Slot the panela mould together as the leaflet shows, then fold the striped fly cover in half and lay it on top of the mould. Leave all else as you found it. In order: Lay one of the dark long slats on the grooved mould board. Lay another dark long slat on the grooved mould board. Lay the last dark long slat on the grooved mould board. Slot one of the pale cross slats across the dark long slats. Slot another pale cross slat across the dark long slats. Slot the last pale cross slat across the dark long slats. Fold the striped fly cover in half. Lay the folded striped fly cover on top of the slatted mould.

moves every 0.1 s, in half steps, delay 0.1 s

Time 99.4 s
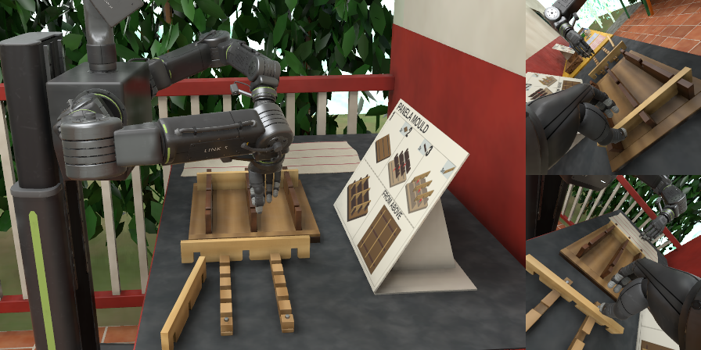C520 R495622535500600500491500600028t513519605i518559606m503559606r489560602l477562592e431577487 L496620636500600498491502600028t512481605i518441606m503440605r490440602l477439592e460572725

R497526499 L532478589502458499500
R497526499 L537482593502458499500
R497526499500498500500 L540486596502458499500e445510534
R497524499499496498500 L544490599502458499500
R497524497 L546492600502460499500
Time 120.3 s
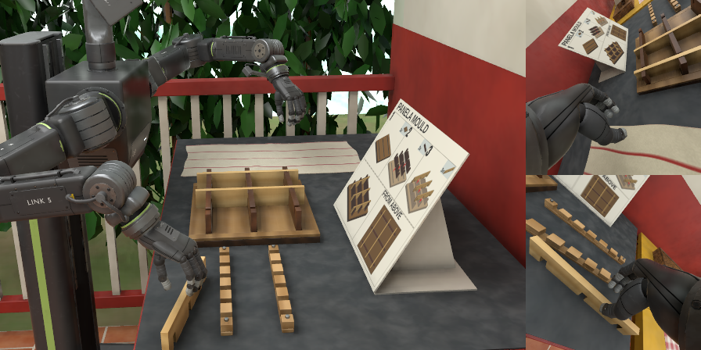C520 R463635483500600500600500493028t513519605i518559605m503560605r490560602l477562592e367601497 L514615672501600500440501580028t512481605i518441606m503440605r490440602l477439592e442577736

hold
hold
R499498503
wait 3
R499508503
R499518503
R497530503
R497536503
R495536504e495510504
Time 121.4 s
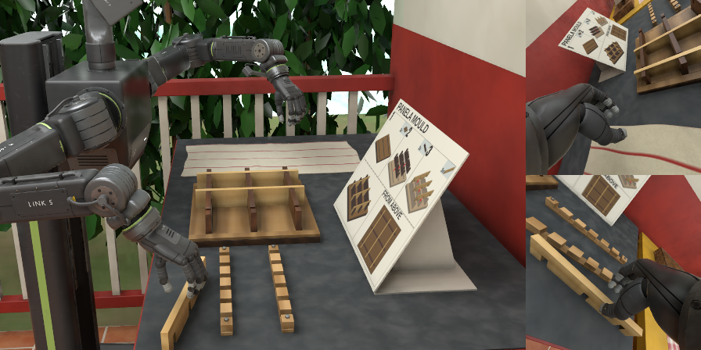C520 R463638483500600500600500493028t513519605i518559605m503560605r490560602l477562592e367601497 L514615672501600500440501580028t512481605i518441606m503440605r490440602l477439592e442577736

R497534503
R497528503
R498520501
hold
hold
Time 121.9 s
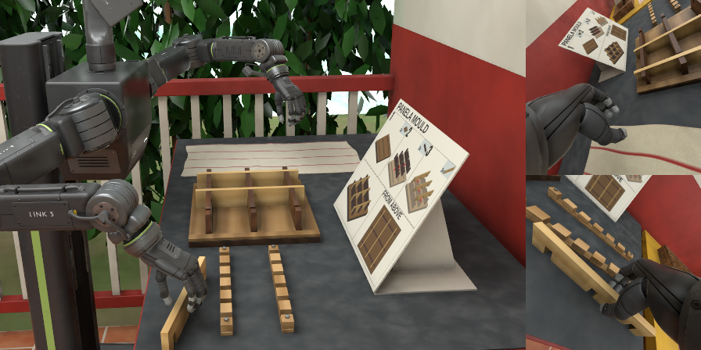C520 R462644484500600500600500493028t513519605i518559605m503560605r490560602l477562592e367602497 L514615672501600500440501580028t512481605i518441606m503440605r490440602l477439592e442577736

hold
R498500501
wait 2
Rt500506500i500496500m500495500r500495500l500496500
hold
Rt500505500i500496500m500495500r500494500l500495500
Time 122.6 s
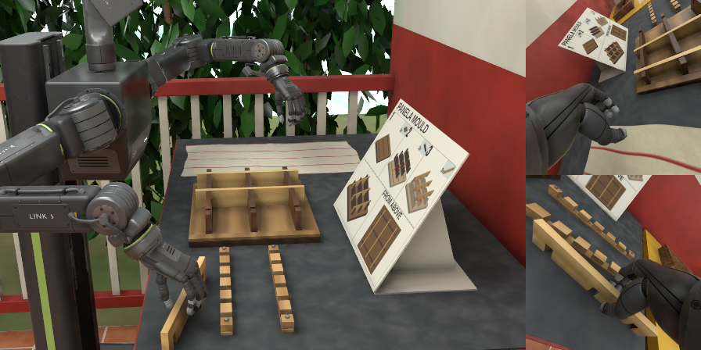C520 R462644484500600500600500493021t513523605i518556605m503556605r490556602l477559592e367602497 L514615672501600500440501580028t512481605i518441606m503440605r490440602l477439592e442577736

Rt500505500i500496500m500495500r500494500l500495500
Rt500505500i500496500m500495500r500494500l500495500
Rt500505500i500496500m500495500r500495500l500495500
Rt500504500i500496500m500496500l500496500
Rt500502499i501500500m500499500r500497500l500495500
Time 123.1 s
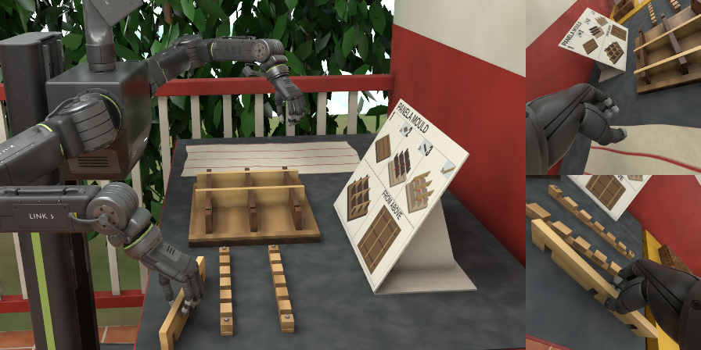C520 R462644484500600500600500493010t513528605i518551605m503550606r490549603l477551592e367602497 L514615672501600500440501580028t512481605i518441606m503440605r490440602l477439592e442577736

Rt501509497i500498499m500499499
Rt501515494i500494498m500497498r500497499
Rt502518493i499492497m500495498r500496498
Rt501516494i499491497m500495498
Ri499490497l500499500
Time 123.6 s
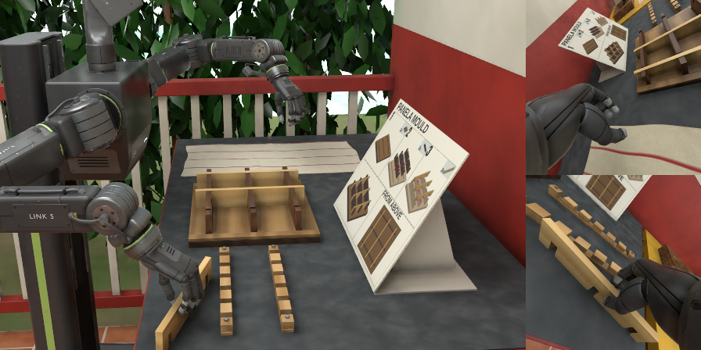C520 R462644484500600500600500493007t513531604i517551605m503549605r489547602l477548592e367602497 L514615672501600500440501580028t512481605i518441606m503440605r490440602l477439592e442577736

hold
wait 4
R498492501
R497486499
R498478501
R498470501
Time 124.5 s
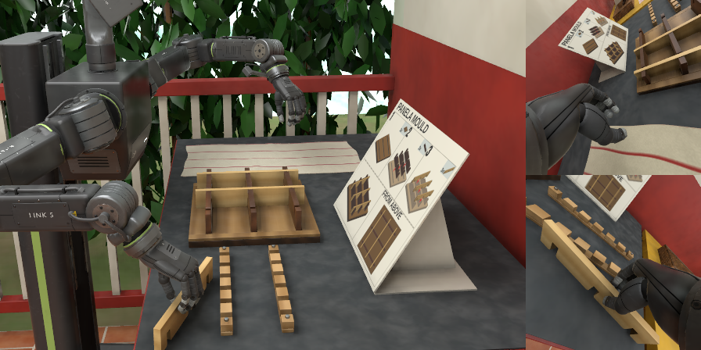C520 R462643484500600500600500493007t513530604i517551605m503549605r489547602l477547592e367602497 L514615672501600500440501580028t512481605i518441606m503440605r490440602l477439592e442577736

R498460501
R498452501t499516494i500490496r501498499
R498450501e505498497
R498452501
R498464501
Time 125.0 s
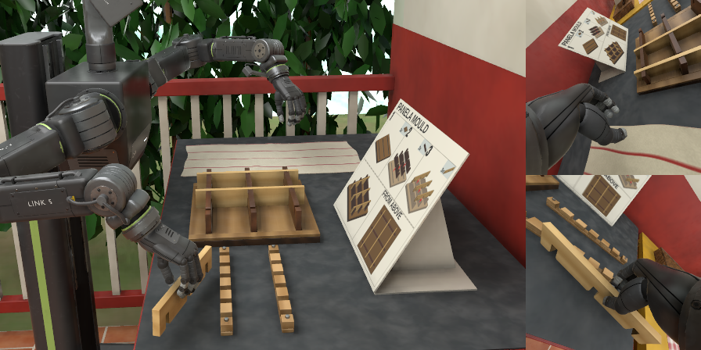C520 R462634484500600499600500493007t513530604i518551605m503549605r490547602l477547592e367601497 L514615672501600500440501580028t512481605i518441606m503440605r490440602l477439592e442577736

hold
hold
hold
Rr500499500
hold
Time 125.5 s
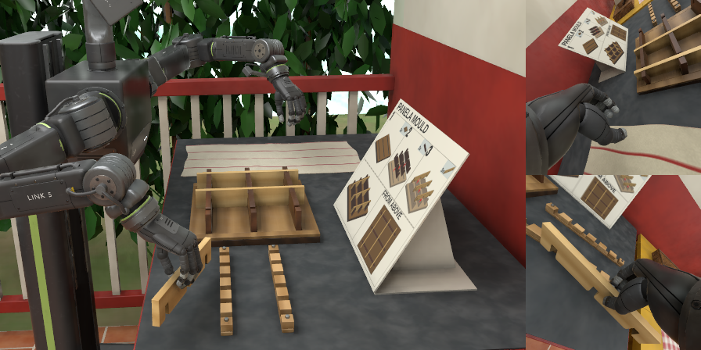C520 R462632484500600499600500493007t513530604i518551605m503549605r490547602l477547592e367601497 L514615672501600500440501580028t512481605i518441606m503440605r490440602l477439592e442577736

R498496501
R502482508500496500500
R506464517500490500500
R512444532500478500500m501495498r500497499
R518432544500470500500e526472479
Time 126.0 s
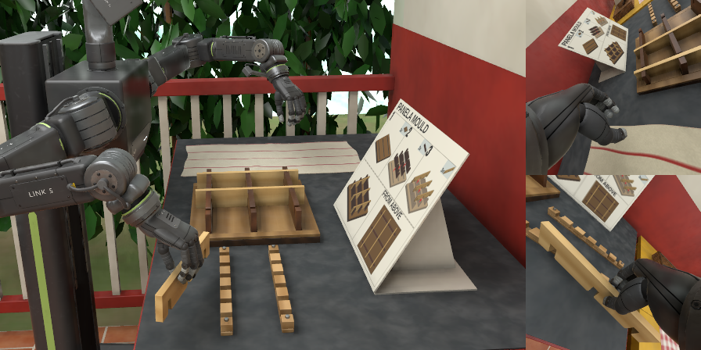C520 R463628486500600499600500497007t513530604i518551605m503549605r490547602l477547592e369600495 L514615672501600500440501580028t512481605i518441606m503440605r490440602l477439592e442577736

R523442553500464500500
R525460559500462500500
R525478563502460499500
R527486567502460499500
R527488567502460499500
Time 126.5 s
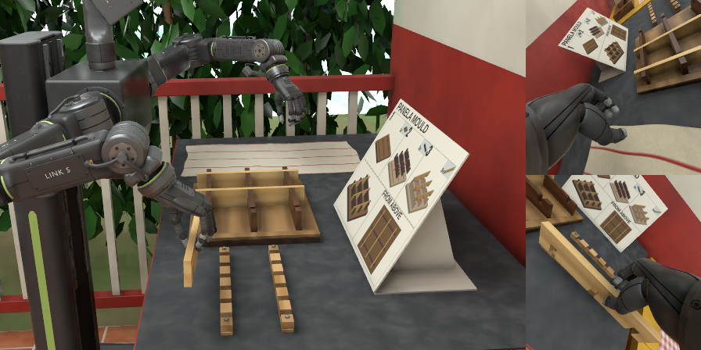C520 R468620497500600499597500522007t513530604i518551605m504549605r489547602l477547592e375596491 L514615672501600500440501580028t512481605i518441606m503440605r490440602l477439592e442577736

R529490568500460500500
R531490567500458500500
R531492567500458500500
R529494568502458499500
R528494571502460499500
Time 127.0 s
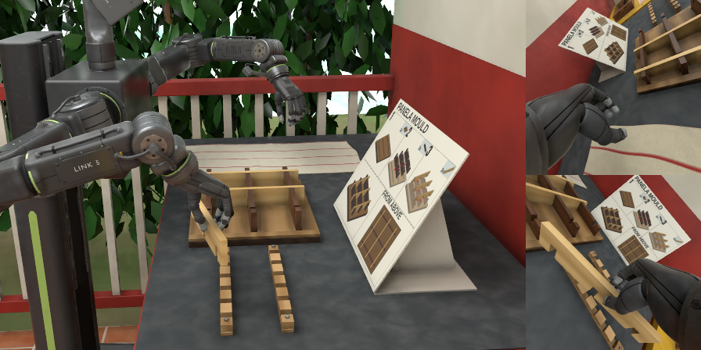C520 R475619510500600499588501548007t513530604i518551605m504549605r489547602l477547592e385593487 L514615672501600500440501580028t512481605i518441606m503440605r490440602l477439592e442577736

R528494571501460497500
R528494571501460497500
R528496569502460499500
R526498565500460500500
R525498563500460500500
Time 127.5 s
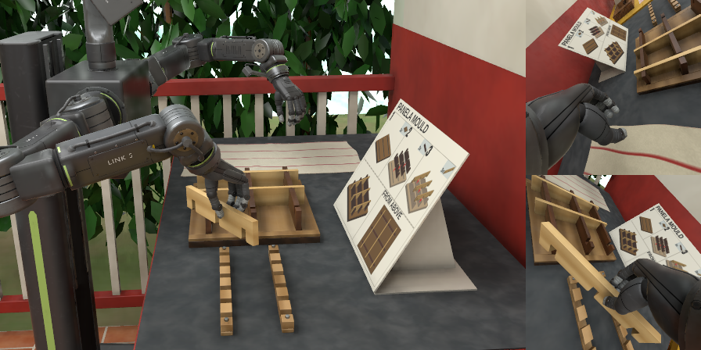C520 R481618523501600500571500570007t513530604i518551605m504549605r489547602l477547592e397589484 L514615672501600500440501580028t512481605i518441606m503440605r490440602l477439592e442577736

R523498560500460500500
R522498556503460501500
R522500552503460501500
R523500549503460501500
R523500545503460501500
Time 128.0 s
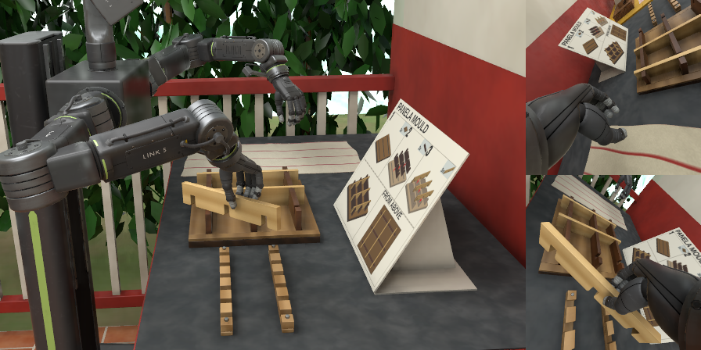C520 R486618534500600500547500588007t513530604i518551605m504549605r489547602l477547592e410586483 L514615672501600500440501580028t512481605i518441606m503440605r490440602l477439592e442577736

R522500543503460503500
R523502540503460503500
R523502540503460503500e572482513
R524504542503460503500
R523504545503460503500
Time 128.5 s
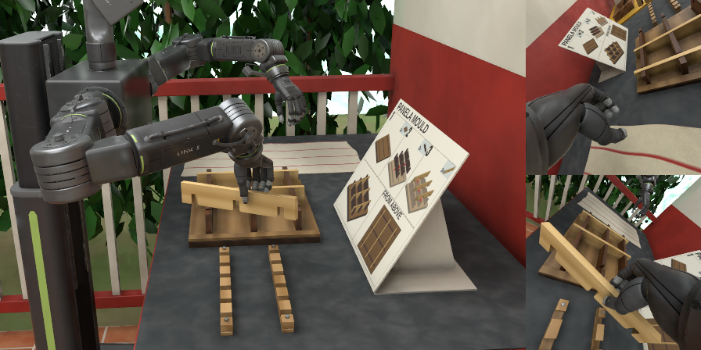C520 R490619541497600502524499597007t513530604i518551605m504549605r489547602l477547592e423583485 L514615672501600500440501580028t512481605i518441606m503440605r490440602l477439592e442576736

R520504548503460503500
R518506553502460504500
R516506559502460504500e578484530
R516508568501460502500
R514508577501462502500
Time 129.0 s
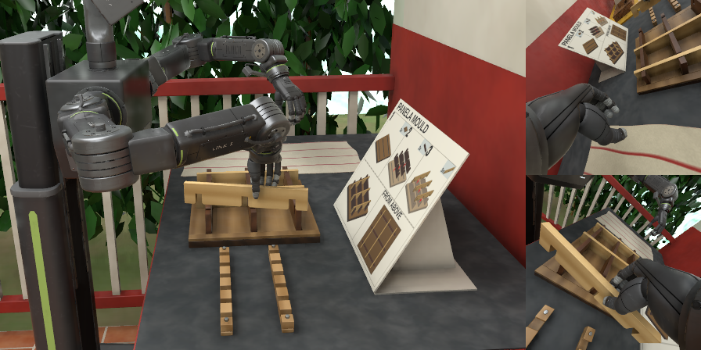C520 R494620552494600502497497600007t513530604i518551605m504549605r489547602l477547592e438580489 L514615672501600500440501580028t512481605i518441606m503440605r490440602l477439592e442577736

R512512583501468502500
R509514582500474500500
R508516569502480499500
R505514553502486499500
R502508532
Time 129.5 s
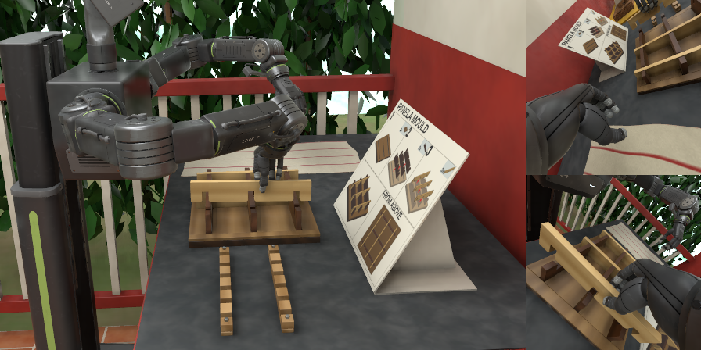C520 R497623566493600501479497598007t513530604i518551605m504549605r489547602l477547592e451580496 L514615672501600500440501580028t512481605i518441606m503440605r490440602l477439592e442577736

R499504516
hold
Rt499515495r501497499
hold
hold
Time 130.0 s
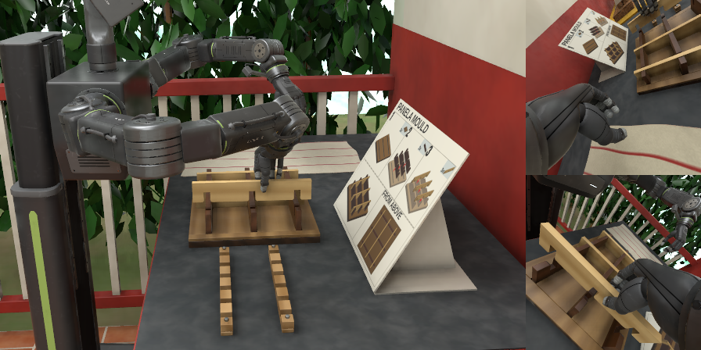C520 R497624568493600502478497597007t513530604i518550605m504549605r490547602l477547592e453580497 L514615672501600500440501580028t512481605i518441606m503440605r490440602l477439592e442577736

hold
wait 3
R497502499498498501500
R499506498497498499500
R499510498496500500500
R499512498e503494503
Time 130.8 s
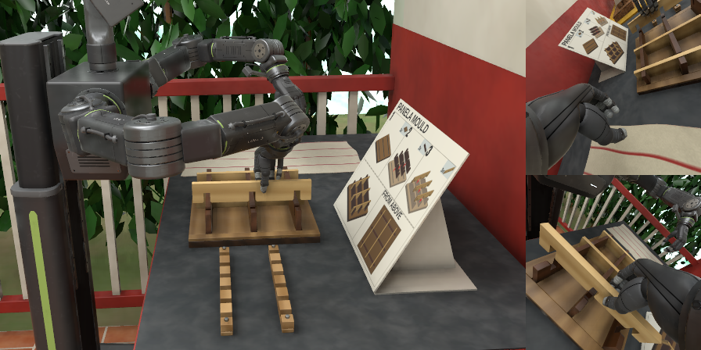C520 R497624568493600501477498597007t513530605i518550605m504549605r490547602l477547592e453580498 L514615672501600500440501580028t512481605i518441606m503440605r490440602l477439592e442577736

R499514498495500498500
R499514498495500498500
R497514499
R497514499
R497514499
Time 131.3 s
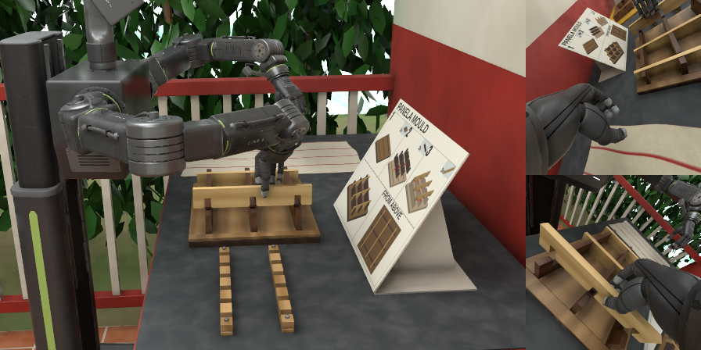C520 R497627568494600498478501597007t513530605i518550605m504549605r490547602l477547592e454580498 L514615672501600500440501580028t512481605i518441606m503440605r490440602l477439592e442577736

R497514499
R497514499
R497514499
R497514499t499516494
R499514498
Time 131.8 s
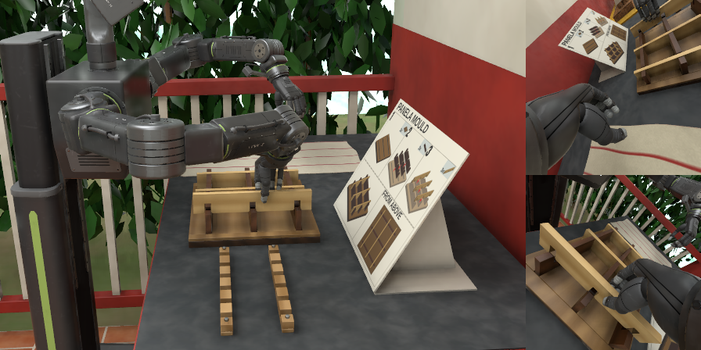C520 R497631568494600498478501597007t513530605i518550605m504549605r490547602l477547592e454581498 L514615672501600500440501580028t512481605i518441606m503440605r490440602l477439592e442577736

hold
hold
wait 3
R498500501
R496502502499502498500
R496508502
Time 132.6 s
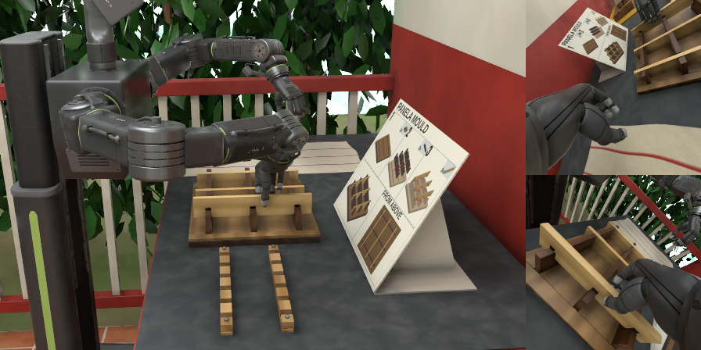C520 R497632568494600498478501597007t513530605i518550605m504549605r490547602l477547592e454581498 L514615672501600500440501580028t512481605i518441606m503440605r490440602l477439592e442577736

R496510502
R497514499
R497514499
R497514499
R497514499
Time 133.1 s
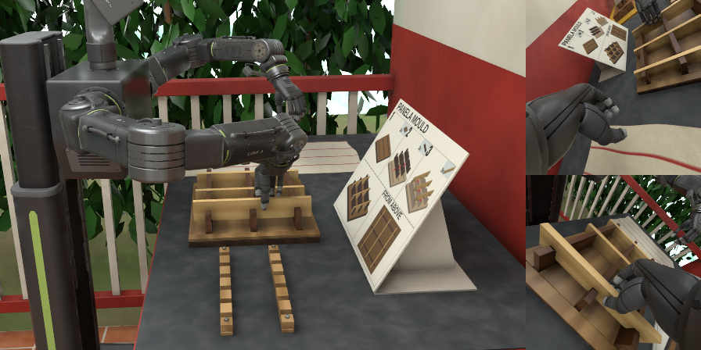C520 R497635568495600497479501598007t513530605i518550605m504549605r490547602l477547592e454582498 L514615672501600500440501580028t512481605i518441606m503440605r490440602l477439592e442577736

R497514499
R497514499
R497514499
R497512499
R498510501
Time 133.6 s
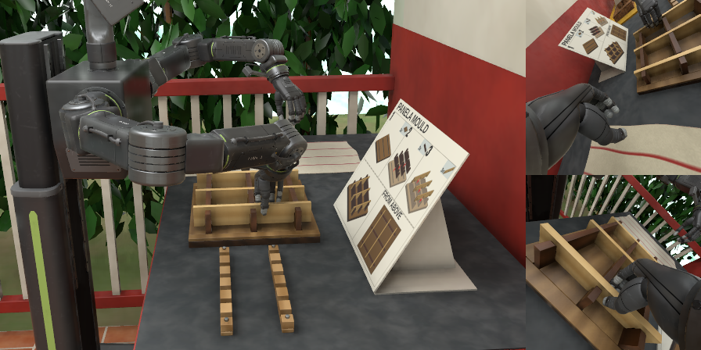C520 R497638568495600498479501598007t513530605i518550605m504549605r490547602l477547592e454584498 L514615672501600500440501580028t512481605i518441606m503440605r490440602l477439592e442577736

R498506501
hold
hold
R497500499
Rt500516494
hold
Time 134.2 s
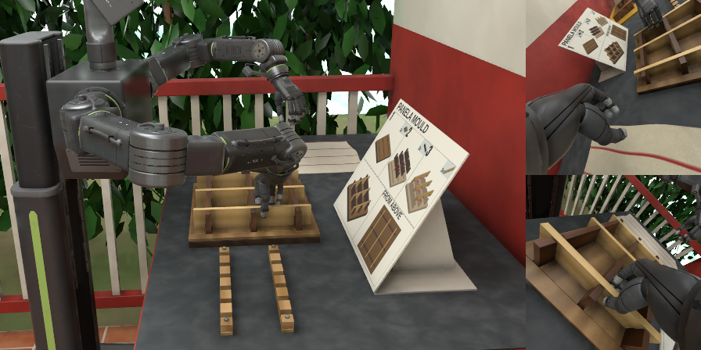C520 R497639568495600497479501598007t513530605i518550605m504549605r490547602l477547592e454584498 L514615672501600500440501580028t512481605i518441606m503440605r490440602l477439592e442577736

Rt500515494i500492497m500496498r500498499
Rt500507498i500497499m500498499r500499500
Rt500499500i500501500m500501500r500501500
Rt500499500l500501500
Rt500498500i500502500m500502500r500502500l500502500
Rt500498500i500502500m500502500r500503500l500503500
Rt500496500i500504500m500504500r500504500l500505500
Rt500492500i500508500m500508500r500511500l499512500
Ri500508500l499511500
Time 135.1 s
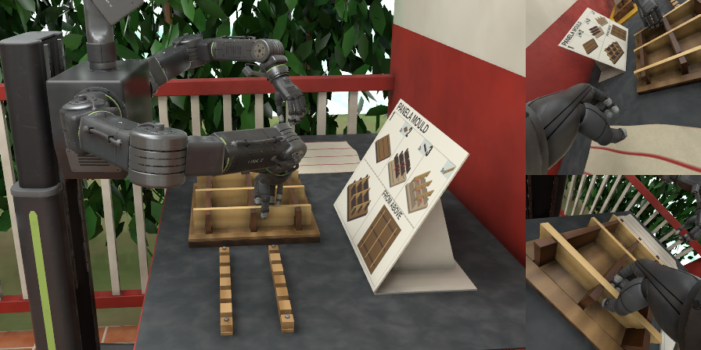C520 R497639568495600497479501598017t513525605i518555605m504553605r490551602l477551592e454584498 L514615672501600500440501580028t512481605i518441606m503440605r490440602l477439592e442577736

Rm500505500l500508500
hold
Ri500502500
hold
Ri500501501
hold
R497494499
R497486499
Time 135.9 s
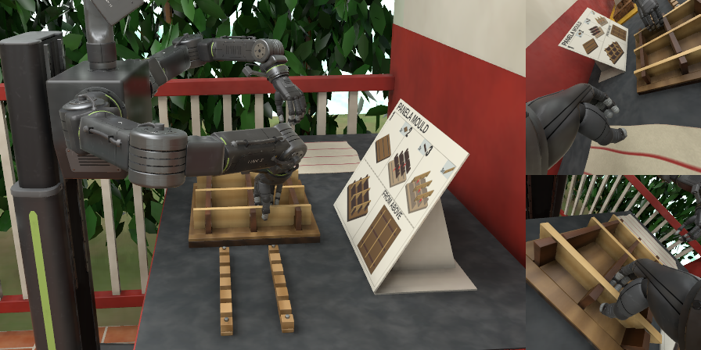C520 R497639568495600497479501598030t513519605i518563606m504559605r490560602l477561592e454584498 L514615672501600500440501580028t512481605i518441606m503440605r490440602l477439592e442577736

R497474499
R497462499
R497450499e498478501
R498442501i500499499
R498450501i500497499
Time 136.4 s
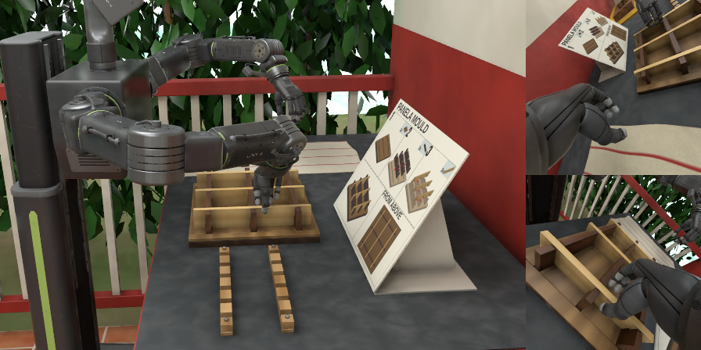C520 R497633568495600498479501598030t513519605i518563606m504559605r490560602l477562592e453581498 L514615672501600500440501580028t512481605i518441606m503440605r490440602l477439592e442577736

R498466501
hold
hold
hold
hold
